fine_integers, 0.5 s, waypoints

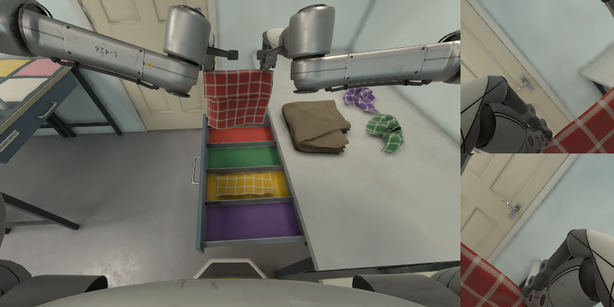R 688 -113 1116, 41 3 -91, 90 15 41, 0, tips 18 45 134, 25 52 135, 7 53 136, -11 52 131. L 675 65 1117, 41 3 -91, -91 2 -41, 0, tips 19 -53 132, 27 -58 137, 6 -48 133, -11 -52 132. Base. Head 0 52. Camera 132 -1 1375, 62 0 -79, 0 -100 0
68849,-11309,111593,18213,21409,4244,0,1773,4536,13364,2472,5224,13508,742,5336,13578,-1147,5152,13112,67519,6513,111679,-19661,19880,-3837,0,1917,-5336,13214,2687,-5756,13675,588,-4797,13265,-1140,-5161,13170,0,0,0,-17,9002

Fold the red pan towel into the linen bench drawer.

68858,-11298,111591,18213,21412,4250,20,2062,7449,11928,1990,3396,12670,578,4347,13026,-1148,5133,13089,67529,6523,111675,-19664,19880,-3841,0,2107,-7573,12010,2024,-3462,12647,561,-4416,13037,-1142,-5162,13173,0,3,6,-20,9003
